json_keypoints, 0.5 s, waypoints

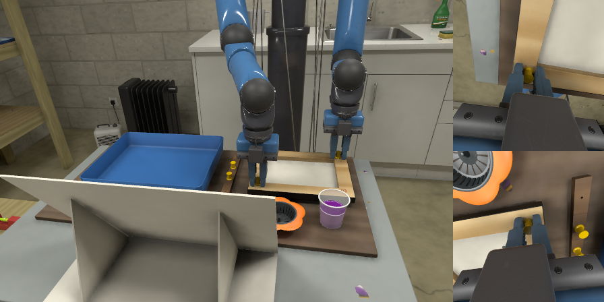R 640 -34 836, 0 0 -100, 0 -100 0, 14. L 485 172 837, 0 0 -100, 0 -100 0, 19. Base. Camera 1291 47 1297, -84 -21 -49, -20 98 -6
{"right": {"points": [640.2, -34.1, 955.6, 640.3, -17.2, 835.6, 640.2, -51.5, 835.6]}, "left": {"points": [485.8, 171.7, 956.9, 485.3, 152.4, 836.9, 485.3, 191.1, 836.9]}, "base": [0.0, 0.0, 0.000]}

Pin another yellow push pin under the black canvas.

{"right": {"points": [639.6, -34.3, 955.5, 639.5, -7.7, 835.5, 639.6, -61.1, 835.5]}, "left": {"points": [485.6, 171.7, 956.5, 485.2, 145.4, 836.6, 485.2, 198.0, 836.5]}, "base": [0.1, 0.2, 0.000]}
